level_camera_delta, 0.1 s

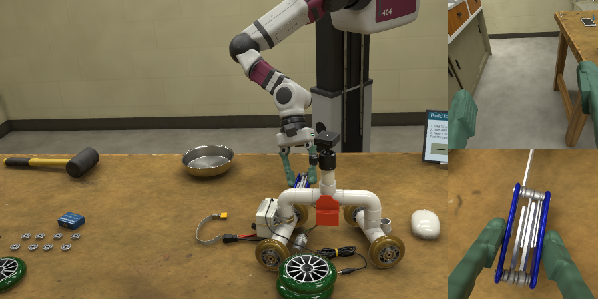R 134 621 1126, 5 84 -53, -88 29 37, 36. L 1056 441 1562, -16 21 -96, -97 -21 11, 100. Camera 669, -4 42 91, 100 9 0

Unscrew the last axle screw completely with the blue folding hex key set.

R497502499490500478464 L500500500500500500500
